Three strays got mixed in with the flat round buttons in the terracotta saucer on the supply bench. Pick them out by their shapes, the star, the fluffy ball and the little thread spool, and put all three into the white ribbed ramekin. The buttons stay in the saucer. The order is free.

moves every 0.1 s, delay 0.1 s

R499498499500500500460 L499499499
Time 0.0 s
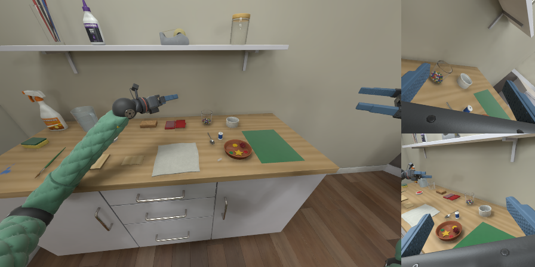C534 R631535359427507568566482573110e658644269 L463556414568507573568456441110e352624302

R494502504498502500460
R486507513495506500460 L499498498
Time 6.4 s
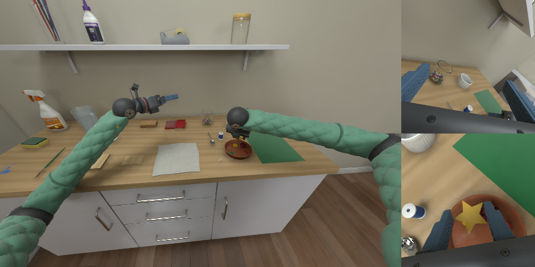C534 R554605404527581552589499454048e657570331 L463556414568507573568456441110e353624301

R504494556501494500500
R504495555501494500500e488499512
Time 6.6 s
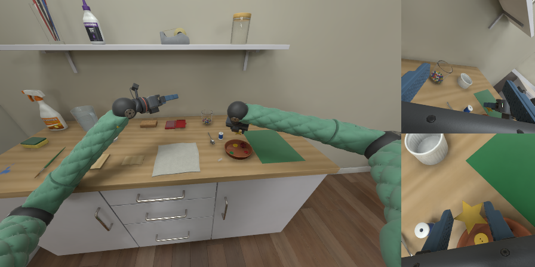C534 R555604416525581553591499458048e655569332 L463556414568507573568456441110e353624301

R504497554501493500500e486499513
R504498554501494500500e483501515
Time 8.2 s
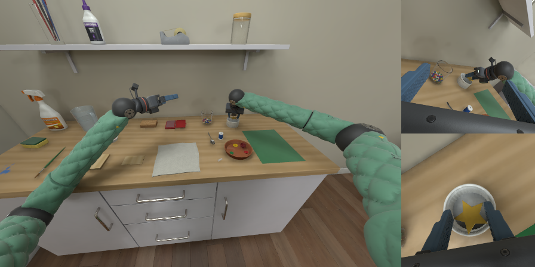C534 R558606461514585551596500474048e641568344 L463556413568507573568456441110e353624301

R500511503485500504500
R501513502489500503500
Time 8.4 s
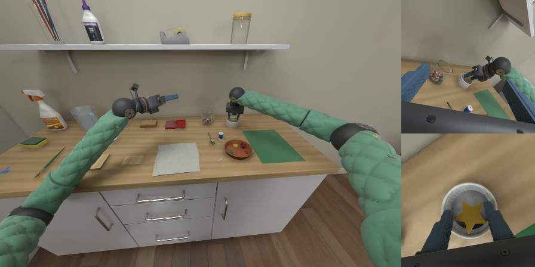C534 R559609462511591541597500474048e639568345 L463556413568507573568456441110e353624301

R500513501494500501500
R500511500
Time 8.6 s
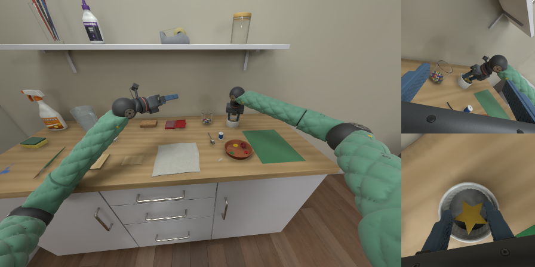C534 R559612463509593534597500474048e636569347 L463556413568507573568456441110e353624300

R500508500
R500504499
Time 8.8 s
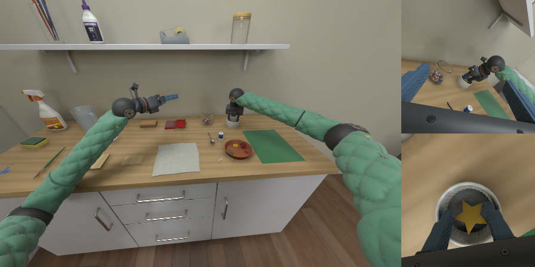C534 R559615463509594533596500474048e635570347 L463556413568507573568456441110e353624301

hold
hold
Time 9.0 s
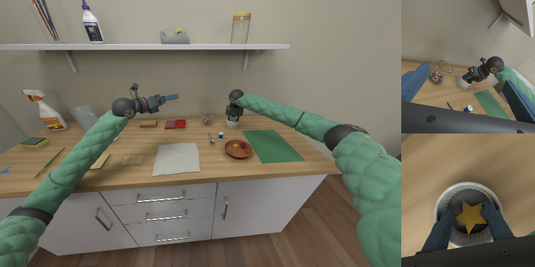C534 R559616463509594533597500474048e635571347 L463556413568507573568456441110e353624301

R500498499500500500514
R500498499500500500504
hold
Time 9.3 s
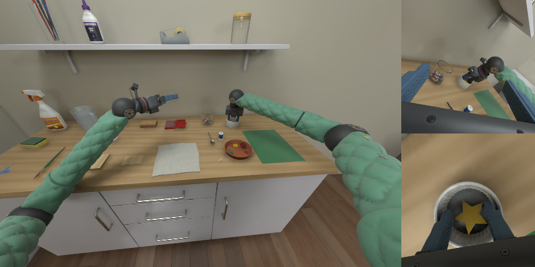C534 R559616463509594533596500474048e635571347 L463556413568507573568456441110e353624301

hold
hold
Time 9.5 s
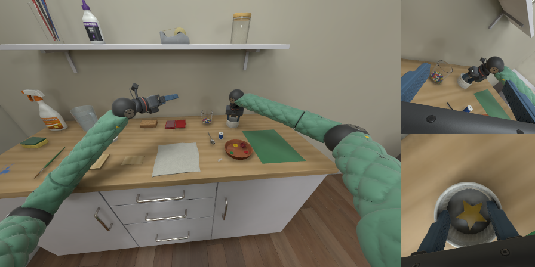C534 R559616463509594533596500474052e635571347 L463556413568507573568456441110e353624301

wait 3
R500497499
R500489498
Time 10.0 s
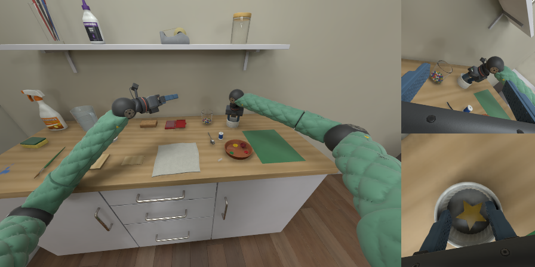C534 R559616463509594533597500474052e635571347 L463556413568507573568456441110e353624301

R500480496
R499475487502502500500e501489501
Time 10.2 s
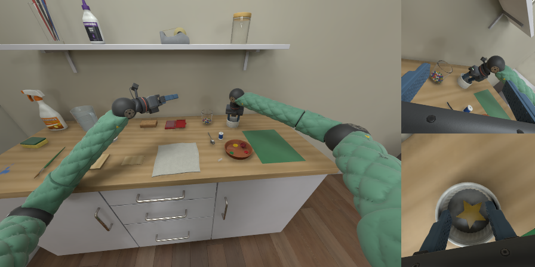C534 R559613463509594533596500474052e635570347 L463556413568507573568456441110e353624300

R498476475503504499500e507492496
R498482461505506497500e513498491
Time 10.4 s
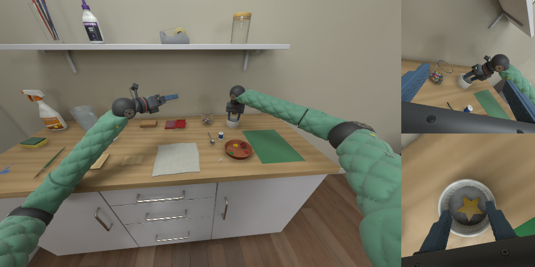C534 R559608459510593535596500472052e637568347 L463556413568507573568456441110e353624300

R498490452506509496500e516502488
R499495448507510496500e517502487
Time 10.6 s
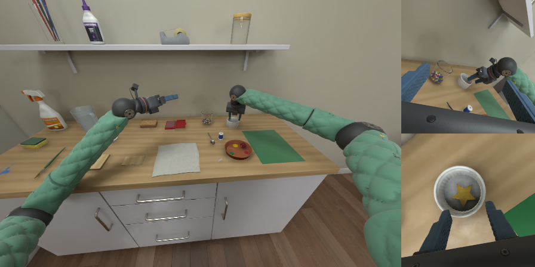C534 R558605451514591538594499467052e641567344 L463556413568507573568456441110e353624300

R498496446507510496500e515501488
R498497447507510496500
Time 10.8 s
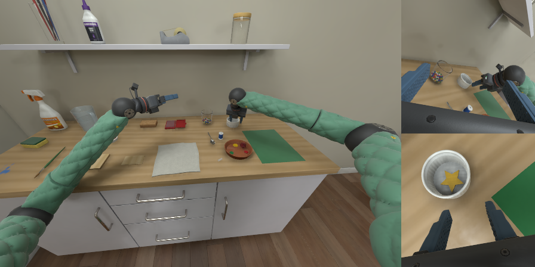C534 R558604440520589542592498460052e646566340 L463556413568507573568456441110e353624301

R497498446507510496500
R498499447506510496500
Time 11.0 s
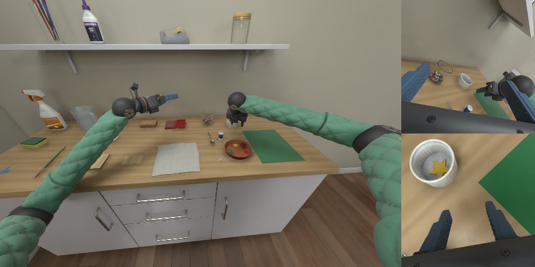C534 R558604429525585545588498453052e650566337 L463556413568507573568456441110e353624301

R497499447506510496500
R498500450506509496500
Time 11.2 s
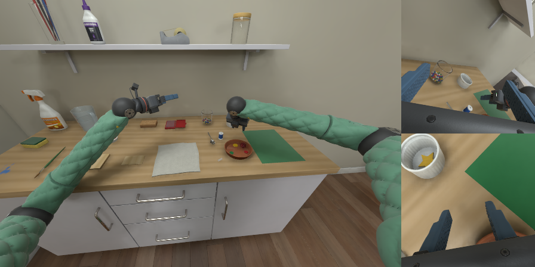C534 R557604418531582547585498447052e652567335 L463556414568507573568456441110e353624301

R498501456506508497500e500502499
R498501462505507497500e499489502
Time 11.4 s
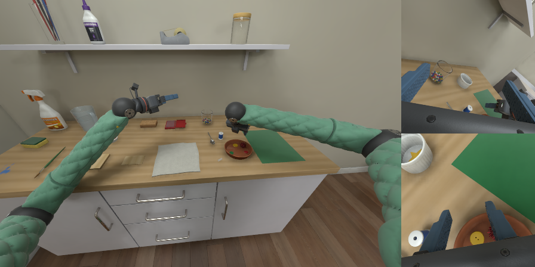C534 R557604408536579549581499442052e654568334 L463556414568507573568456441110e353624301

R498500466504507497500e499480504
R499500471503506498500e496476505
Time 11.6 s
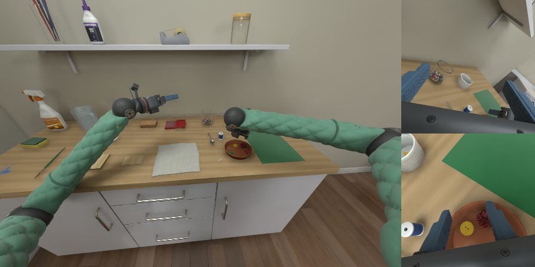C534 R557604400540576551579500438052e654566333 L463556414568507573568456441110e353624301

R499499477502504498500e495481505
R500499486501502499500e495489504
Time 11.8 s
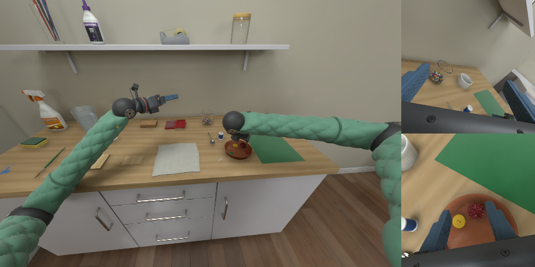C534 R557605395543575551576501435052e655561334 L463556414568507573568456441110e353624301

hold
R500499499
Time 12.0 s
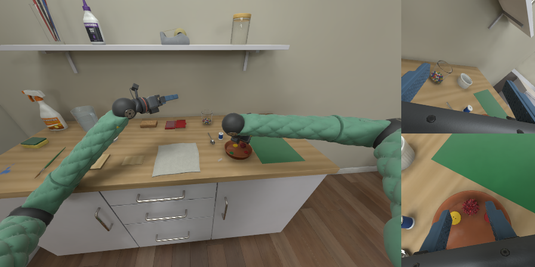C534 R557604393544574551575501434052e654557334 L463556414568507573568456441110e353624301

hold
R500500499500501500491
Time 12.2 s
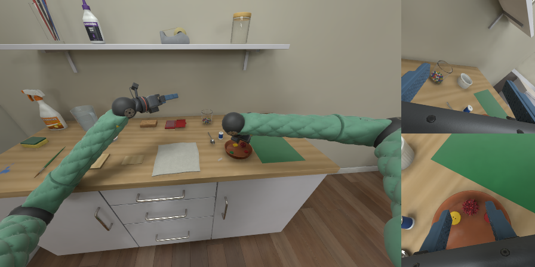C534 R557604393544574551575500434052e654557334 L463556414568507573568456441110e353624301

R502506501e497496503
R504512504e498491502
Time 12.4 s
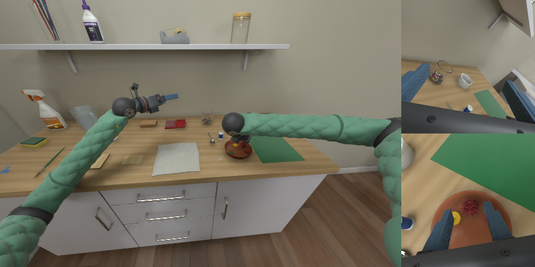C534 R557605393544574550575500434043e654557334 L463556414568507573568456441110e353624301

R506516507e498498501
R506518507e498506501
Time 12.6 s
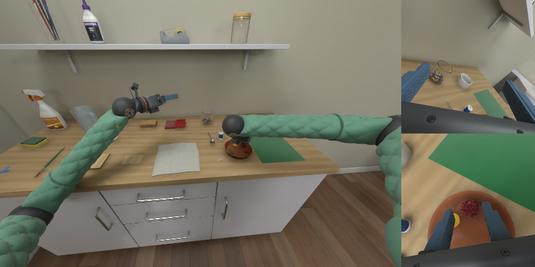C534 R558608394545574550575500434043e654555334 L463556414568507573568456441110e353625301

R506518505e500509500
R505514504500500500500
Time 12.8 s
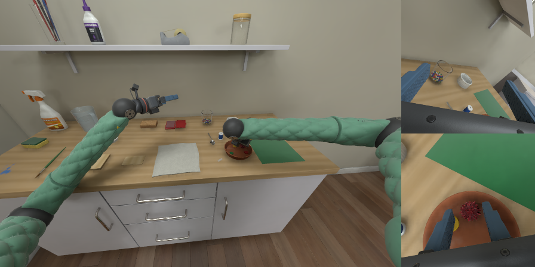C534 R559613396545574550575500433043e655557334 L463557414568507573568456441110e353625301

R504510503
R502505502
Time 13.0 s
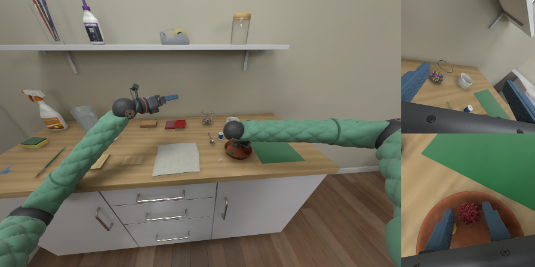C534 R560616397545574550575500433043e655558333 L463556414568507573568456441110e353624301

hold
hold
